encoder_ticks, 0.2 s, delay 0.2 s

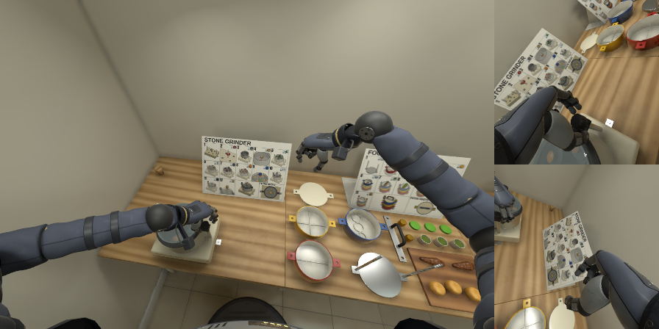R joints 47 51 -42 109 70 -71 -2, 531 -199 377, 0 0 -100, 70 71 0, 27, tips 14 18 124, 15 75 126, 6 44 74, -10 40 66, -22 39 60. L joints 43 57 -85 116 31 -38 32, 410 151 174, 0 0 -100, -71 70 0, 41, tips 15 -18 124, 24 -74 125, 7 -73 125, -10 -41 61, -21 -40 55. Torso joints 922. Base. Head 0 49. Camera 128 0 830, 66 0 -75, 0 -100 0
2580,2630,1565,3285,2843,1240,2022,27,14,18,124,15,75,126,6,44,74,-10,40,66,-22,39,60,2539,2694,1083,3367,2399,1616,2415,41,15,-18,124,24,-74,125,7,-73,125,-10,-41,61,-21,-40,55,922,0,0,2048,2049,2602

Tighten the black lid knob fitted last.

2580,2631,1565,3286,2843,1240,2022,27,14,17,124,15,75,126,6,44,74,-10,40,65,-22,40,59,2522,2690,1099,3374,2372,1597,2450,39,15,-20,124,24,-74,125,6,-73,125,-10,-41,65,-22,-40,58,922,0,0,2048,2047,2601
